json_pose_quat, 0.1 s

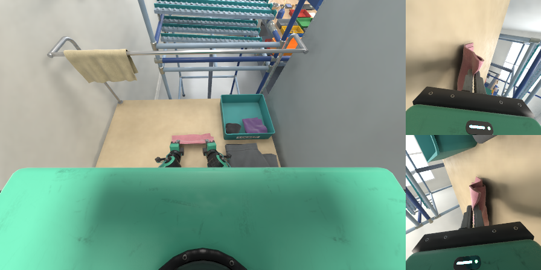R 468 -26 71, 83 19 -53, -53 -1 -85, 5. L 465 152 72, 85 1 -53, 53 1 85, 5. Base. Head 0 62. Camera 113 1 832, 47 0 -88, 0 -100 0
{"right": {"position": [0.468, -0.026, 0.071], "rotation": [0.398, -0.653, 0.580, -0.281], "gripper": 0.005}, "left": {"position": [0.465, 0.152, 0.072], "rotation": [0.339, 0.613, 0.625, 0.343], "gripper": 0.005}, "base": [0.000, 0.000, 0.000], "head": [-0.001, 1.082]}

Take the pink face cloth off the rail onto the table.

{"right": {"position": [0.443, -0.027, 0.044], "rotation": [0.370, -0.665, 0.598, -0.251], "gripper": 0.003}, "left": {"position": [0.439, 0.152, 0.045], "rotation": [0.310, 0.628, 0.640, 0.315], "gripper": 0.000}, "head": [-0.002, 1.082]}
